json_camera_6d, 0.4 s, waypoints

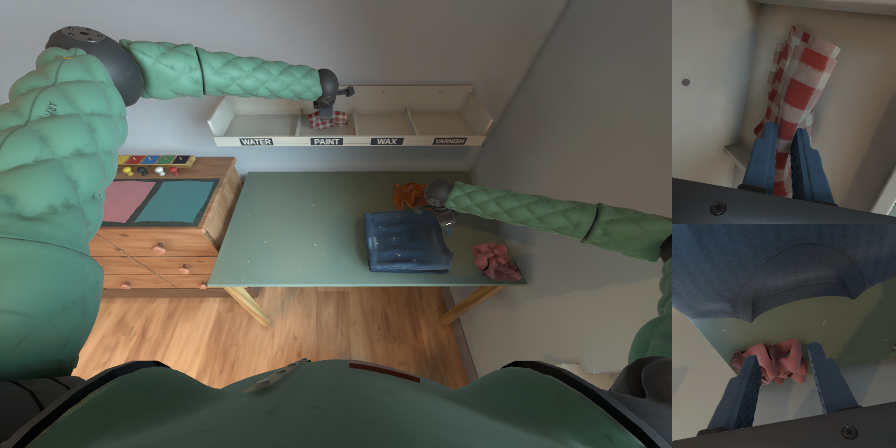R 429 12 865, 47 54 70, 0 -79 61, 41. L -34 -440 889, 0 -10 100, 0 100 10, 13. Base. Head 0 52. Camera 1621, 0 -61 -79
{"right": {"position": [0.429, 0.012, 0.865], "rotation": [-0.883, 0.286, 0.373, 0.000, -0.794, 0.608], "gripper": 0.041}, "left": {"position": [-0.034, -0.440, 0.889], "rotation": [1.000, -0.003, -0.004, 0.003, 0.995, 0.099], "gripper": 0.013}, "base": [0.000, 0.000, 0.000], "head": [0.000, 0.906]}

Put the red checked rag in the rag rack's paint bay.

{"right": {"position": [0.429, 0.012, 0.865], "rotation": [-0.884, 0.283, 0.373, 0.003, -0.794, 0.609], "gripper": 0.041}, "left": {"position": [-0.035, -0.415, 0.903], "rotation": [1.000, -0.002, -0.002, 0.002, 1.000, 0.002], "gripper": 0.008}, "base": [0.000, 0.000, 0.000], "head": [0.001, 0.905]}
